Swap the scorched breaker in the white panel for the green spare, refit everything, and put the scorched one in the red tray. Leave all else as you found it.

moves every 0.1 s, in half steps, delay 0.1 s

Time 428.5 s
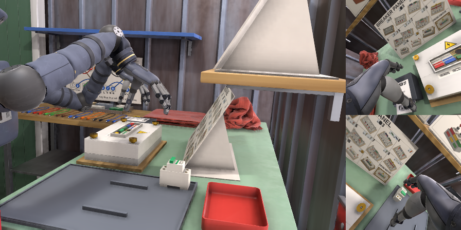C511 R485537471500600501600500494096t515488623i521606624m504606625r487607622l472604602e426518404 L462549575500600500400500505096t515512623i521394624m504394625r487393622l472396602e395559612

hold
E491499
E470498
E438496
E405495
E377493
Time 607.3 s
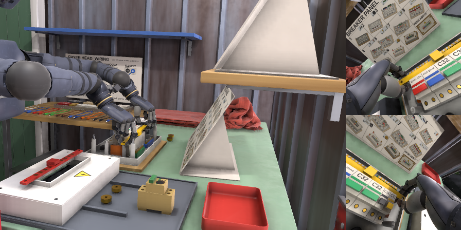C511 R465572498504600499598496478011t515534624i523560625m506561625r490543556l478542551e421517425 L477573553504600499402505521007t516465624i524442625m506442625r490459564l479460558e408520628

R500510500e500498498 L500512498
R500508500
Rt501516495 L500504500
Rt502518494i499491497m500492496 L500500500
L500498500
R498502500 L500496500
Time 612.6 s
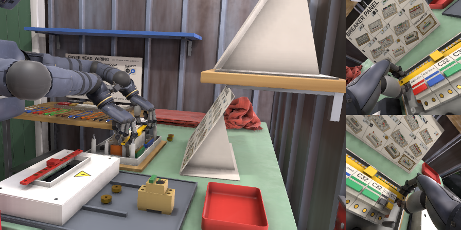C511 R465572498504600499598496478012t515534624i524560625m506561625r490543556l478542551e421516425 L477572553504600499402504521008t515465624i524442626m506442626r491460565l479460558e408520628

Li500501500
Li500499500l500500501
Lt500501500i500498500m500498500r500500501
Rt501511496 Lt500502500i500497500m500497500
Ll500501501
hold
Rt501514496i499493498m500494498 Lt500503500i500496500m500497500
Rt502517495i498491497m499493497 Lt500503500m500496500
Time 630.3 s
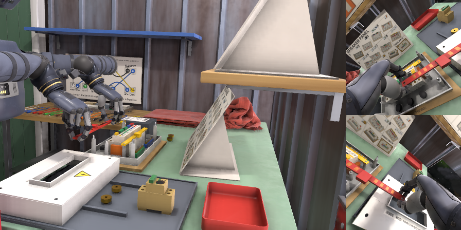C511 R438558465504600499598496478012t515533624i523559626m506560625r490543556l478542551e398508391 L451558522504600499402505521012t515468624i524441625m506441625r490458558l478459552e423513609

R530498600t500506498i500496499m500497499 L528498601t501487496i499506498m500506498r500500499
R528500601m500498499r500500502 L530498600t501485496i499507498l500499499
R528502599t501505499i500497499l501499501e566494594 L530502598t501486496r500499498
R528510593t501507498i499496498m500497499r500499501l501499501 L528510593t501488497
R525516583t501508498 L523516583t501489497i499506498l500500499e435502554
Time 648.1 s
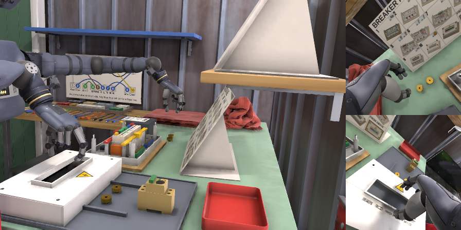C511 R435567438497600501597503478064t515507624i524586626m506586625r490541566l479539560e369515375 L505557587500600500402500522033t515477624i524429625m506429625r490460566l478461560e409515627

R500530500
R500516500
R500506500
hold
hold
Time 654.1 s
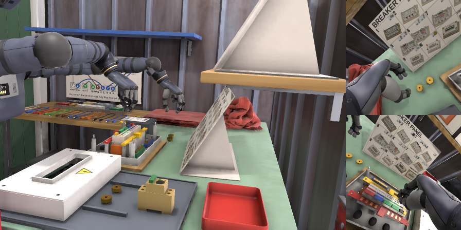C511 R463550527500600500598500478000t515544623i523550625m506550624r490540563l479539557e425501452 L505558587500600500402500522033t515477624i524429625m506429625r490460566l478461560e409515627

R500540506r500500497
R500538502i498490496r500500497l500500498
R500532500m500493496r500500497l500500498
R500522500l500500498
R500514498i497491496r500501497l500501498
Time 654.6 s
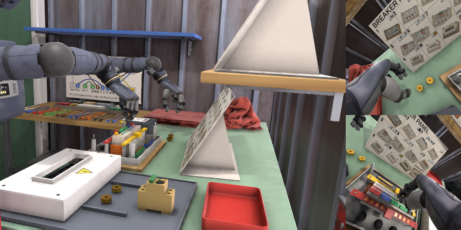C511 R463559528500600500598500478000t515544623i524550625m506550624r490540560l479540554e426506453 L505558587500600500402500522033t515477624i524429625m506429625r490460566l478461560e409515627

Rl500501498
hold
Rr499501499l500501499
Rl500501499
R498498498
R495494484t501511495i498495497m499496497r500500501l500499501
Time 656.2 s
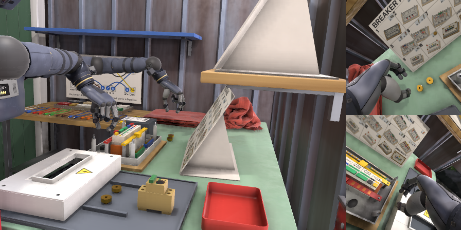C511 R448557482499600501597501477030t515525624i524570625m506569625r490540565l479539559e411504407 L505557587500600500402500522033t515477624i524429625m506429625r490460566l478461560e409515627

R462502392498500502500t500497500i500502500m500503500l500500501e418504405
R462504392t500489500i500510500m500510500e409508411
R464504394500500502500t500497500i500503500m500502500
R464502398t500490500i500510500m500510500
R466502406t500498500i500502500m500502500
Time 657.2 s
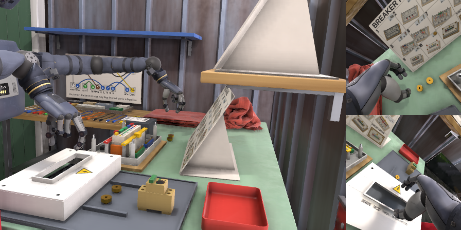C511 R434558442498600501597502478063t515508624i524586625m506586625r490540566l479539560e372510376 L505558587500600500402500522033t515477624i524429625m506429625r490460566l478461560e409515627

hold
R500508500
R498522500
R498540500498502498500
R500550500
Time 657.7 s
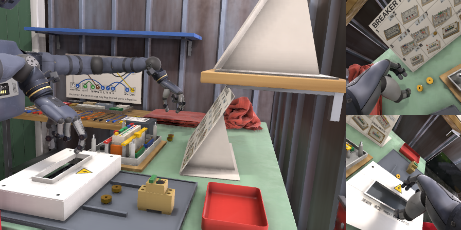C511 R434563442499600500597501477063t515508624i524586625m506586625r490540566l479539560e372511376 L505558587500600500402500522033t515477624i524429625m506429625r490460566l478461560e409515627

R500552500500500498500e500512498
R498544500
R498528500
R500516500
hold
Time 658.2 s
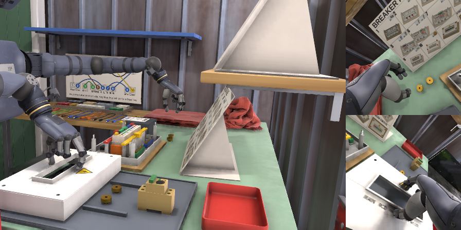C511 R434572442500600500597500477063t515508624i524586625m506586625r490540566l479539560e373514376 L505557587500600500402500522033t515477624i524429625m506429625r490460566l478461560e409515627

R500502500
Rt500505500i500496500m500496500
Rt500506500i500495500m500495500
Ri500495500
Rt500504500i500495500m500495500
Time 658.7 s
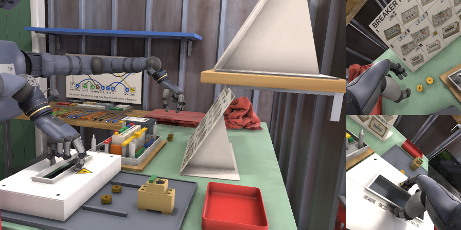C511 R434572442500600500597500477053t515513625i524581625m506581625r490540566l479539560e373514376 L505558587500600500402500522033t515477624i524429625m506429625r490460566l478461560e409515627

Rt501507500
Rt502527495i499487498m500487497r500500498l500500498
Rt504544486i498479496m499479494r500500497l501500497
Rt504546484i498477495m499478493
Rt504542487r500500497l501501497
Rt503535490i498481497m500481495r500500497
Rt502528493i499484498m500485497l500500498
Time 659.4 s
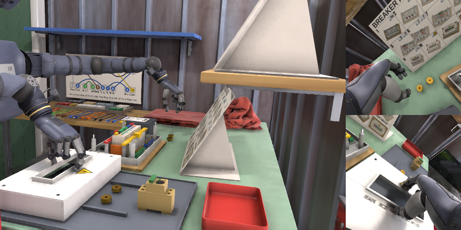C511 R434573443500600500597500477049t515515625i524580625m506580625r490540562l479540556e373514376 L505558587500600500402500522033t515477624i524429625m506429625r490460566l478461560e409515627

Rt501520496i499489499m500489498r500500497l500500498
R500498500t501513498i500493499m500493499l500500498
R500496500t501510499i500494500m500494499r500501497l500501498
R500490500t500508499i500495499m500496499l500501498
R500482500t500510499i499495500m500495499
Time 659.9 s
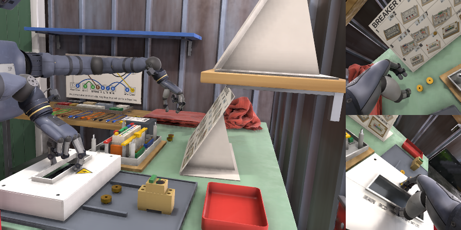C511 R434572442499600500597501477052t515513624i524580625m507580625r490541558l478541553e373514376 L505558587500600500402500522033t515477624i524429625m506429625r490460566l478461560e409515627

R500472500t501516498i499492499m500493498r500501499
R498464500t502523496i499489499m499489498
R498450500t502527495i499487498m499487497r500501499
R500442500t502526495r500501499l500501499
R500438502t502525495m500488497
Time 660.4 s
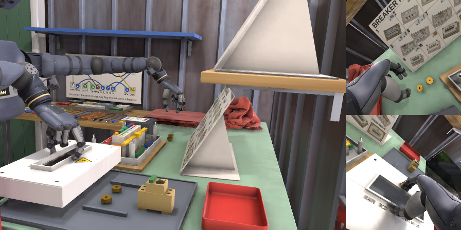C511 R434562442500600500597500477050t515514624i524579625m506580625r490542557l478541552e372511376 L505558587500600500402500522033t515477624i524429625m506429625r490460566l478461560e409515627

R500436502t502524496i499488499m500489498
R500438500t501523496i499489499
R500444500t501522496
R500458500t501521497i499490499m500490498e500478502
R500472500t501519497
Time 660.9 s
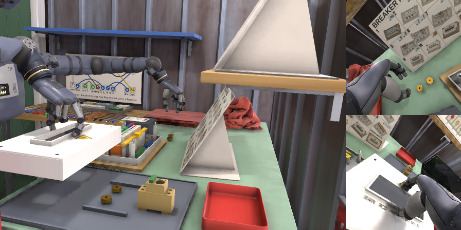C511 R434547442500600500597500477051t515514624i524580626m506580626r490543556l478542551e372506376 L505557587500600500402500522033t515477624i524429625m506429625r490460566l478461560e409515627

Rt501518497m500491498
Ri499491499
R500498500
hold
R500498502
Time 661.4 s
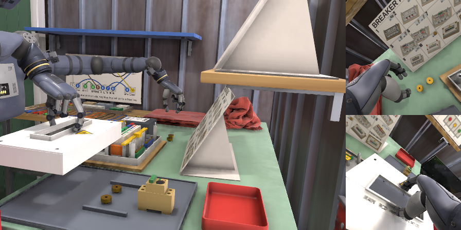C511 R434546442500600500597500477051t515514624i524580626m507580626r490543556l478542551e372505377 L505558587500600500402500522033t515477624i524429625m506429625r490460566l478461560e409515627

R503498510
R505498520
R512498537t502519497i499490499
R519498553
R524498573
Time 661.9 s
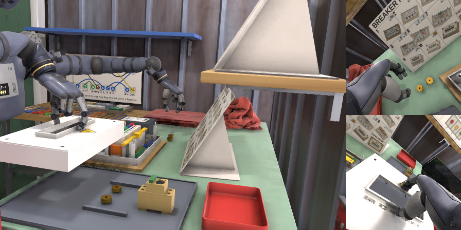C511 R437546450500600500597500477051t515514624i524580626m507580626r490543556l478542551e381503381 L505557587500600500402500522033t515477624i524429625m506429625r490460566l478461560e409515627

R529498584
R531498590500498498500e590476571
R532498592e585476577
R532496592e579484581
R532498592e571488584
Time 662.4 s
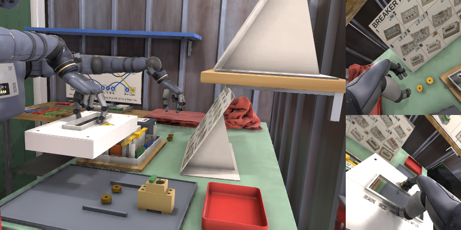C511 R445546473500600500597500478051t515514624i524580626m507580626r490543556l478542551e404498399 L505558587500600500402500522033t515477624i524429625m506429625r490460566l478461560e409515627

R532498592e563488586
R532498592e555488587
R532498592
R532498592
R532496592
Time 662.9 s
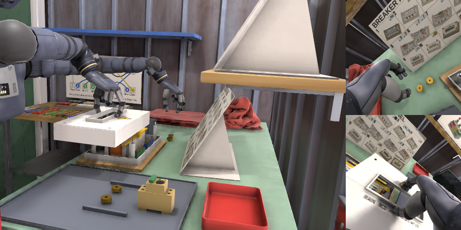C511 R453546498500600500597500478051t515514624i524580626m507580626r490543556l478542551e418496423 L505558587500600500402500522033t515477624i524429625m506429625r490460566l478461560e409515627

R531496590
R529498588e523498591
R529502584e517498583
R524506573t500519497i500490499e510500572
R519514557
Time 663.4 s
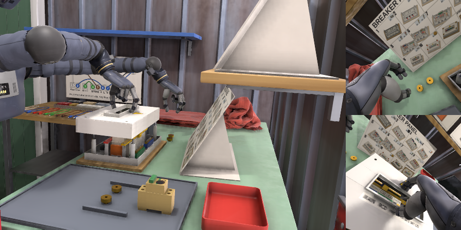C511 R461547521500600500597500478051t515514624i524580626m507580626r490543556l478542551e424496446 L505558587500600500402500522033t515477624i524429625m506429625r490460566l478461560e409515627

R514522539
R510528525
R505534512
R500536504
R500534500
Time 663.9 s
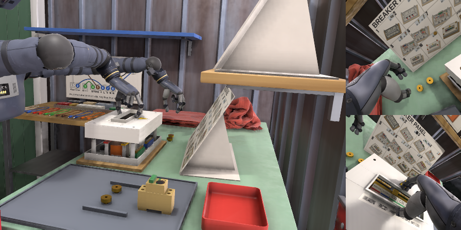C511 R463555528500600500597500478051t514514624i524580626m507580626r490543556l478542551e425501453 L505558587500600500402500522033t515477624i524429625m506429625r490460566l478461560e409515627

R498528500t501518498i499491499m499491498
R498518500
R498510500
R500504498t502519497
hold
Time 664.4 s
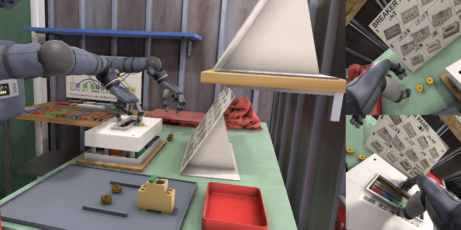C511 R463560528500600500597500478051t514514625i524580626m506580626r490543556l478542551e425504453 L505558587500600500402500522033t515477624i524429625m506429625r490460566l478461560e409515627

hold
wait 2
R498498500
R498500500
R498502500
R500506500
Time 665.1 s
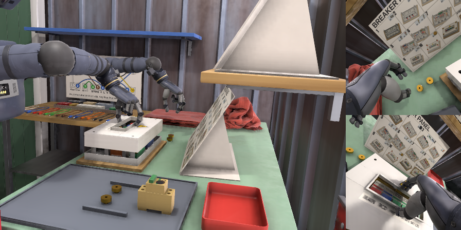C511 R463561528500600500597500478051t515514625i524580626m506580626r490543556l478542551e425504453 L505558587500600500402500522033t515477624i524429625m506429625r490460566l478461560e409515627

R500508500
R500510500
R498510500
R498508500
R500504500
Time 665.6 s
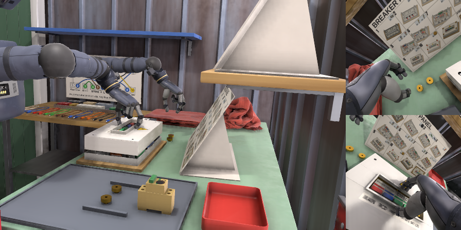C511 R463564528500600500597500478051t515514625i524580626m506580626r490543556l478542551e426506453 L505558587500600500402500522033t515477624i524429625m506429625r490460566l478461560e409515627

hold
hold
hold
R498500500
R498502500
R498506498
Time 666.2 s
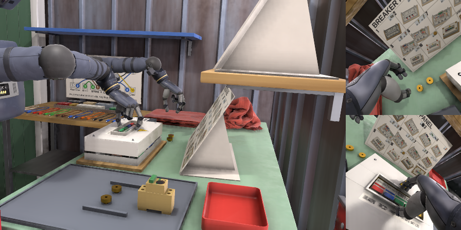C511 R463565528500600500597500478051t515514625i524580626m506580626r490543556l478542551e426507454 L505558587500600500402500522033t515477624i524429625m506429625r490460566l478461560e409515627

R500508498e500498502
R500506500
R500502500
R498500500
R498502500t501515498i499493499m500493498
Rt500505500i500497500m500497500
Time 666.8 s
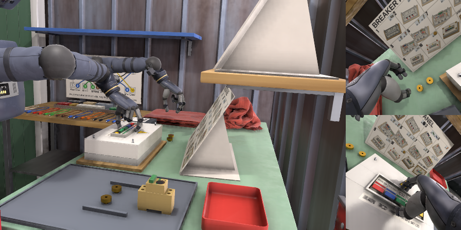C511 R463566528500600500597500478051t515514625i524580626m506580625r490543556l478542551e426507454 L505558587500600500402500522033t515477624i524429625m506429625r490460566l478461560e409515627

Rt500499500i500501500m500501500
Rt500498500i500502500m500502500
Rt500497500i500503500m500503500
Rt500496500i500504500m500504500
Rt500492500i500507500m500508500r500499502l501498502
Rt500491500i500505500m500508500r500498506l500499503
Rm500507500r500500505l500499504
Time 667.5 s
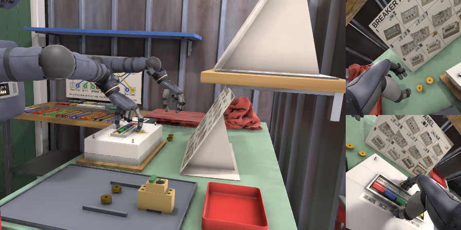C511 R463566528500600500597500478068t515505625i524588626m506588625r490541559l478541553e426507454 L505558587500600500402500522033t515477624i524429625m506429625r490460566l478461560e409515627

Rt500499500r500499503l500499503
Rt500502500r500500502l501497504
Rr500500502l501498503
Rr500500502l501500504
Rt500503500i499499500m500499500r500499503l500501502
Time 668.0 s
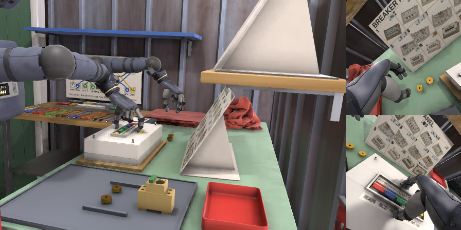C511 R463566528500600500597500478070t515504625i524588626m506591625r490541563l479538558e426507454 L505558587500600500402500522033t515477624i524429625m506429625r490460566l478461560e409515627

Rt501515500i499493500m500492499r500499500l500501500
Rt501526498i499488500m500486499r500500497l500500497
Rt501526497i499488499m500486498r500500497l501500497
R502502498498500500500t500489499i501506499m500504500r500500502l500500501
Rt500486499i501507499m500507500r500499503l500500502
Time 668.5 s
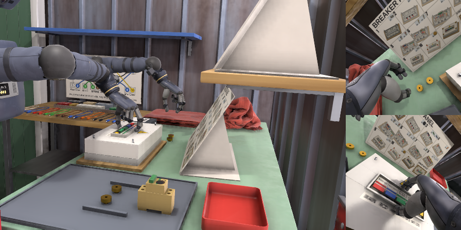C511 R463566528500600500597500478053t515515625i523583625m506583625r491540562l479539557e426507454 L505557587500600500402500522033t515477624i524429625m506429625r490460566l478461560e409515627

Rt500485499i501508500m500508501
Rt499489499i500503500m500503500r500500502l500500501 L500500498
R498498500t500497500 L498500500
R500492500t500503500i500498500
R500484500t500505500m500499500
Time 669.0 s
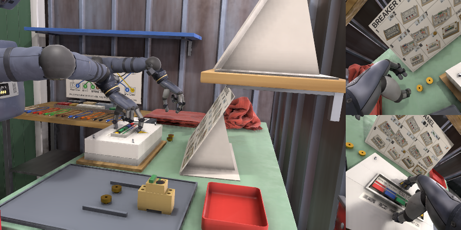C511 R463566528500600499597500478073t515501624i524589625m506589625r491540566l479539559e426506454 L505558587500600500402500522033t515477624i524429625m506429625r490460566l478461560e409515627

R500474492t500508501i500496500m500497500r500500499
R499464480500498500500t500504500i500498500m500498500r499500500
R501466456500496500500
R502474430500492500500i500499500e492484426
R501486408500490500500t500505500i500496500m500497500r500500499e484488403
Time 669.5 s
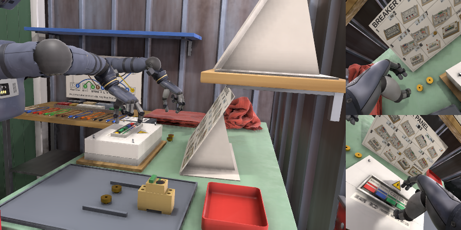C511 R463558519500600499598499481064t515507624i524586625m506587625r490540566l478539559e425503444 L505558588500600500402500522033t515477624i524429625m506429625r490460566l478461560e409515627

R502494396500490500500t500503500i500497500r500501500e476492391
R501498390500490502500t500508500i500497500m500497500e467498390
R502496392500490502500t501515499i499493500m500493500r500501498l501500498e459500390 L500498500
R502498392500490500500t500503500i500498500m500499500r501500500l501500500e452502395
R502498392500490500500t500508500i500494500m500495500r500500499l500500499e444504397
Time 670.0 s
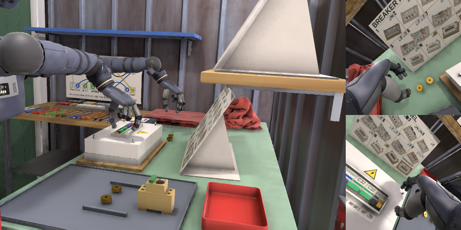C511 R464557491500600500600500490045t516520624i523579625m506581625r490541565l479539558e416502415 L505558587500600500402500522033t515477624i524429625m506429625r490460566l478461560e409515627

R502498392500490500500t499495501i501500500m500499500r500500501l500500501e438504405 L500502500
R502498392500490500500t500498500i500498500m500496500l500500501 L500504500
R502498392500490500500r500500501 L500512500
R502496392500490502500t500501500i500498500m500497500 L500518500
R500496392500490502500t500506500i500497500 L500526500
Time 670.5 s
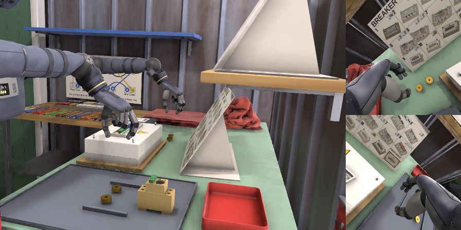C511 R465557462500600500600500500045t515517624i524577625m506577625r490540566l479539559e398505392 L505560587500600500402500522033t515477624i524429625m506429625r490460566l478461560e409516627

R502498392500490500500t500503500i500497500m500498500e422508440 L500532500
R502504392500490500500t500507499i499496499m500496499r500500499e425506450 L500536500
R502510396500490500500t501516497i499491499m500491498r500500497l500500497 L500536500
R500526404500490500500t500501500i500499500m500500501r500499500l501500500 L500536500
R501544416500490500500t500507499i500496500m500497500r500500499l500500499 L500532500e500502500
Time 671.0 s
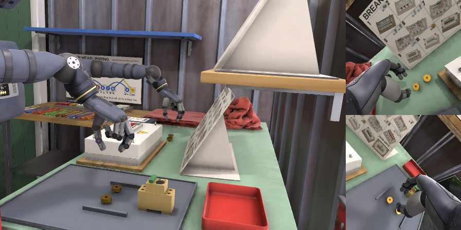C511 R466559434500600500600500509025t516530623i523569625m506570624r490540564l479539558e379508379 L505569587500600500402500522033t515477624i524429625m506429625r490460566l478461560e409519627

R500558436t499492502i501502501m500501502r500500502l500500502 L500530500e498504500
R501562456500496500500 L500524500e498508500
R501550478 L498520500e500504500
R500534492 L500512500e500500500
R500516500 Le498504500
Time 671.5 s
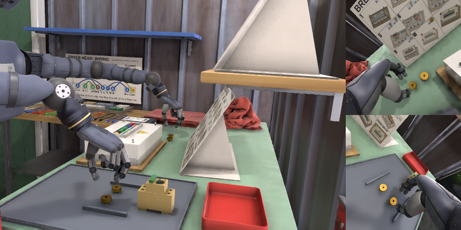C511 R466573424500600500599500513034t515522625i524571626m506571626r490540566l478539560e374513377 L505575587500600500402500522033t515477624i524429625m506429625r490460566l478461560e409520627

hold
hold
hold
R500508500 L500508500
R500516500 L500518500
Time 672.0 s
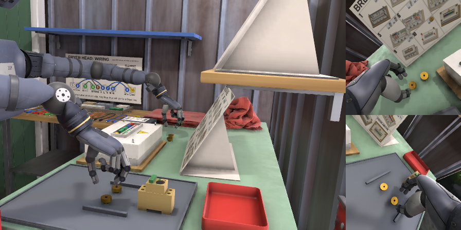C511 R466574424500600500599500513034t515522625i524571626m506571626r490540566l478539560e375513377 L505576587500600500402500522033t515477624i524429625m506429625r490460566l478461560e409521627

R498532500 L498532500
R498542500 L498542500
R498544500 L500544500
R500538500 L500538500
R500526500 L500526500
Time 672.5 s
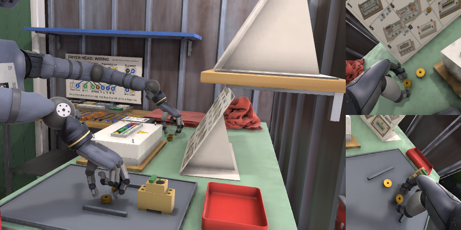C511 R466584424500600500599500513034t515522625i524571626m506571626r490540566l478539560e376516377 L505586587500600500402500522033t515477624i524429625m506429625r490460566l478461560e409525626

R500514500 L498514500
hold
hold
L500500502
R500500502t500510500i500491500m500490500 Lt500491500i500508500m500508500
Rt500504499i500498499m500498499 Lt500497500i500501500m500501500
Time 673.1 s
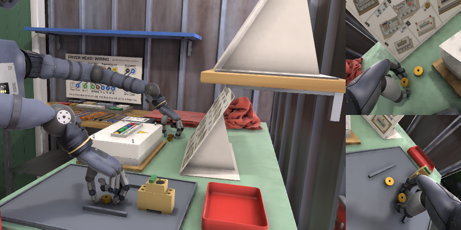C511 R466585424500600500599500513031t515524625i524570626m506570626r490540566l478539560e376517378 L505587587500600500402500522030t515476625i524431625m506431625r490460566l478461560e409525626

Rt501508498i499496499m500496498r500500498l500500498 L500500500t500492499i499503500m500503499r500500498l500500498
Rt501500500i500495500m500494500r499500500l501500500 Lt501492498i499503499m500503499r500500497l501500497
Rt500498501i500497501m500496501r500500501 Lm500505499r500500497
Rt500497501i500496500m500502500r500500501 Lt500496499m500503499r500500497l501499497
Rt500502500i500499500m500499499 Lt500496499r500500497
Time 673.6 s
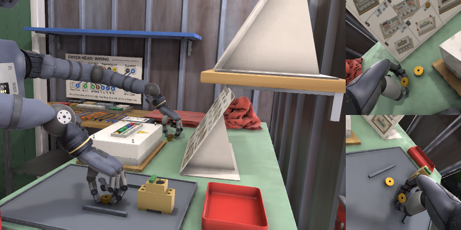C511 R466585424500600500599500513023t515526625i524563626m506564626r490540566l479539560e376517378 L505587587500600500402500522021t515470624i524434625m506434625r490460563l479460556e409526626

Rt500507498i499497499m500496498r500500498l500500499 Ll500500498
Rt500508498m500494499r500500497l500500497 Lt500495499r500499497l500500498
Rt500505499m500496499r500500497
Rr500500497l500500497 Ll500499498
R500498500r500500497 Lm500503500r500499499
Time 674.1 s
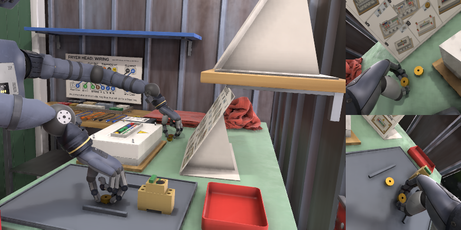C511 R466586424500600500599500513020t515528624i523562625m507563625r490540563l479539557e376517378 L505587587500600500402500522021t515470624i523434625m506434625r490459559l479460553e409526626

R500496500l500501498 L500496500r500499499
R500488500r500501498 L500488500r500499499
R500478500 L500476500
R498464498 L500464500
R498452500 L498452500
